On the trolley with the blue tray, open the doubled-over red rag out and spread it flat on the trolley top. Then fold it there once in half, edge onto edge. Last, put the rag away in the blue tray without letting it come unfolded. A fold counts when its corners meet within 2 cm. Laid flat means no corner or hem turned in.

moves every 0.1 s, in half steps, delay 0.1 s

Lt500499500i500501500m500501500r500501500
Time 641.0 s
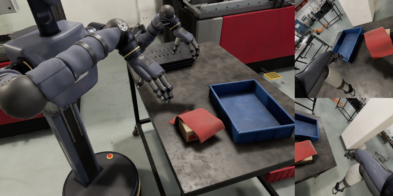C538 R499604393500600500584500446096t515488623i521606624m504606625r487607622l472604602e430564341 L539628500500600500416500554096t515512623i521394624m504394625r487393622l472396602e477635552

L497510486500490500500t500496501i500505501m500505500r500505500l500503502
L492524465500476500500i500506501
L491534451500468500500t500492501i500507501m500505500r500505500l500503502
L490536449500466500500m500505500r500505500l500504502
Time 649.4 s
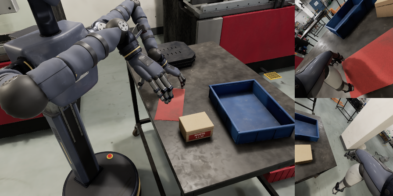C538 R499604393500600500584500446096t515488623i521606624m504606625r487607622l472604602e430564341 L526677508501600500401501517090t515506624i521400625m504401626r488404623l473408608e471578568

L511448455500524500500r500492499
L514464441499532502500i500499500l499494497
L518474432500536500500
L520476426500536500500
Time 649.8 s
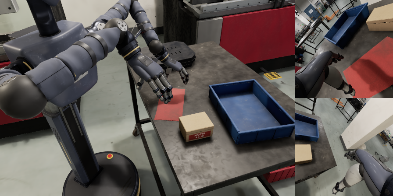C538 R499604393500600500584500446096t515488623i521606624m504606625r487607622l472604602e430564341 L528667497501600500406501535096t515512623i521395624m504394626r488394622l472398604e473578567

L517476423500538500500
L517478423500538500500
L518478425500536500500
L518480425500536500500
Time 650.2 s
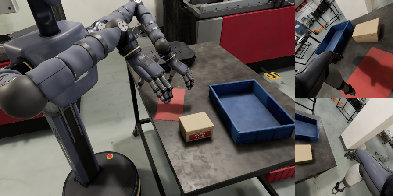C538 R499604393500600500584500446096t515488623i521606624m504606625r487607622l472604602e430564341 L532662481501600500420501560096t515512623i521394624m504394626r488394622l472396602e482587564

L517482423500538500500
L517484417500538500500
L519488411500536500500
L520496403501534498500e560570433
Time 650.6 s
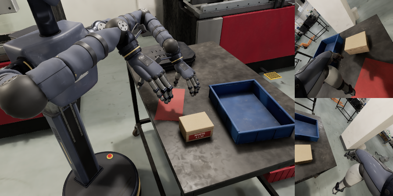C538 R499604393500600500584500446096t515488623i521606624m504606625r487607622l472604602e430564341 L536658463500600500439500579096t515512623i521394624m504394626r488394622l472396602e493601555

L520502398499532497500e560562422
L519504396498532499500e556556415
L519506396500532500500e553550407
L519506396500532500500
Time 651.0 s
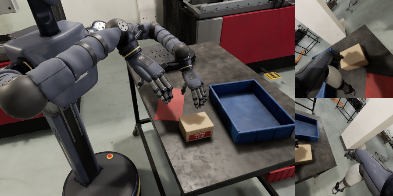C538 R499604393500600500584500446096t515488623i521606624m504606625r487607622l472604602e430564341 L540658441500600499461501592096t515512623i521394624m504394626r488394622l472396602e505614536

L516506403499530497500
L508504439499520497500
hold
hold
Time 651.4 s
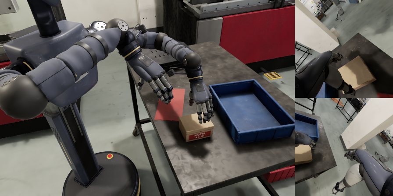C538 R499604392500600500584500446096t515488623i521606624m504606625r487607622l472604602e430564341 L543660425501600500478500598096t515512623i521394624m504394626r488394622l472396602e510618523

hold
hold
hold
hold
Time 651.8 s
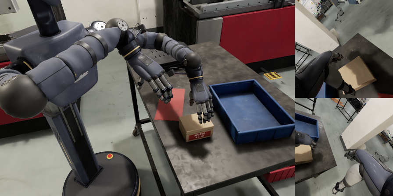C538 R499604393500600500584500446096t515488623i521606624m504606625r487607622l472604602e430564341 L543660425501600499478501597096t515512623i521394624m504394626r488394622l472396602e510618523

Lt500502499i500498499
Lt500508497i500491496m500495497r500497499l500499499
Lt498515492i500485491m500489493r500490495l500495496
Lt499519487i500481486m500480486r500484490l499489492
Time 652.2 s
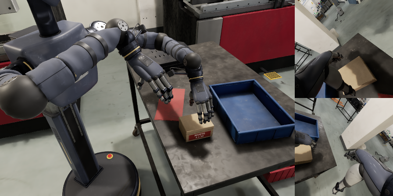C538 R499604393500600500584500446096t515488623i521606624m504606625r487607622l472604602e430564341 L543660425501600499478501597096t515517621i521389622m504391624r487392621l472396603e510618523

Lt500516487m500485489r500483488l497481484
Lt498510491i500490491m500490492r500489491l498484486
Lt500505495m500494494r500493493
Lt499502498r500494495l500495495
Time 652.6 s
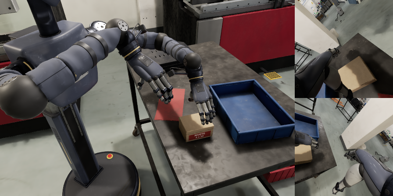C538 R499604393500600500584500446096t515488623i521606624m504606625r487607622l472604602e430564341 L543660425501600499478501597096t514535608i521372608m504373611r487374609l470379588e510618523

Lt501500500i500501501m500499500r500498499l500498498
L501514498t501495504i500505504m500504504r500504504l501504505
L499534497i500505504l501503503
L496546499501500503500t501495504i500505504m500505504r500506505l501504504
